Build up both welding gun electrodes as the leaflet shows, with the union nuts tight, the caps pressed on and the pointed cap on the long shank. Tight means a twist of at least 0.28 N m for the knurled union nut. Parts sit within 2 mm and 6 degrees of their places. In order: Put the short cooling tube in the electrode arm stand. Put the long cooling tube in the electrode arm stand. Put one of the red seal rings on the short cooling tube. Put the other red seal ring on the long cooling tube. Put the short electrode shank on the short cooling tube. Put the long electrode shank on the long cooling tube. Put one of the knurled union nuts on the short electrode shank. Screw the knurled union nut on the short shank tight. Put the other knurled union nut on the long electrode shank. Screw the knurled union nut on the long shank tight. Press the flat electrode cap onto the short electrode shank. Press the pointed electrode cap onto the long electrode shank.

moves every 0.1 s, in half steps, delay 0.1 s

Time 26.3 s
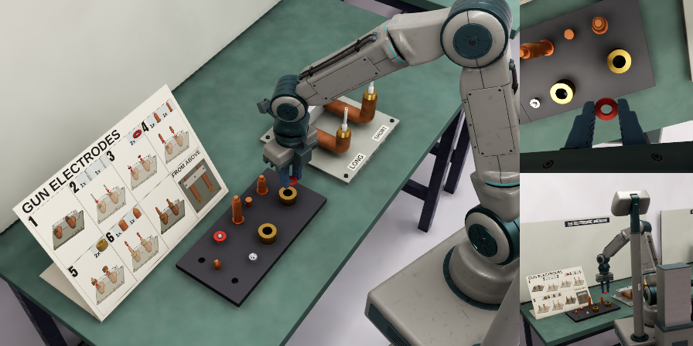C548 R508750480500600500575500566025e579644458

R569466601
R571466605
R570466604
R571468602
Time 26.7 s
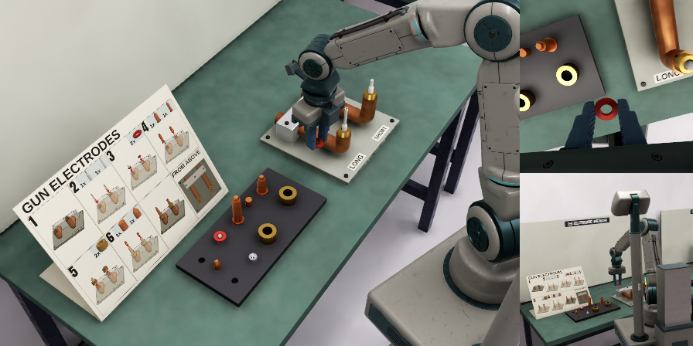C548 R523743501500600500575500566025e587642459

R569468601
R569466601
R570468604
R571472605
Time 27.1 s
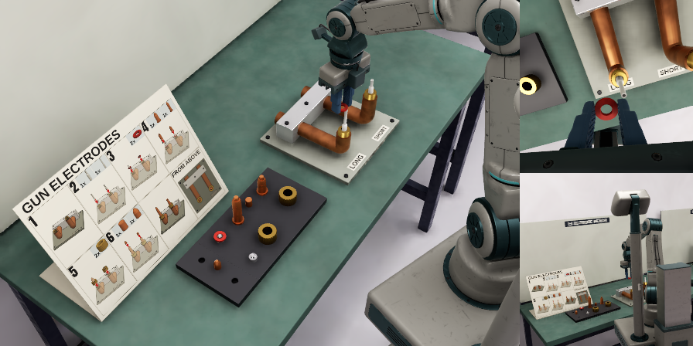C548 R538736522500600500575500566025e592643463

R570478604
R565492597
R558510586e520526554
R542530559
